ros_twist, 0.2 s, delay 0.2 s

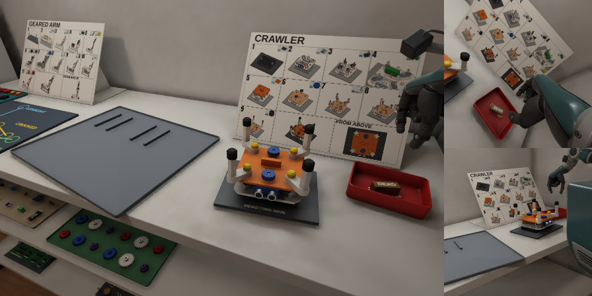R 707 -188 144, 0 0 -100, 82 58 0, 24, tips 15 19 124, 15 74 125, 6 43 74, -10 40 66, -22 39 59. Camera 171 -230 377, 62 59 -53, 68 -73 -1

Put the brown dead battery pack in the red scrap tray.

finished: true
